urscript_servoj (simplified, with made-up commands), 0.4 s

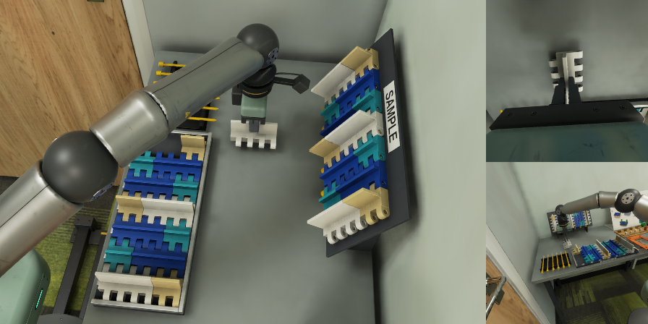R joints -34 58 28 46 -24 80 53, 532 492 877, 0 0 -100, 2 -100 0, 5. Torso joints 400. Base. Camera 570 -123 1695, -5 53 -84, 99 10 0
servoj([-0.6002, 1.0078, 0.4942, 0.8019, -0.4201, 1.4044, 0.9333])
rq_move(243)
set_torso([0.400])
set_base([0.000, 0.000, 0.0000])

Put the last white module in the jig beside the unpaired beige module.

servoj([-0.5895, 0.8419, 0.5082, 0.9424, -0.3765, 1.4319, 0.9789])
rq_move(255)
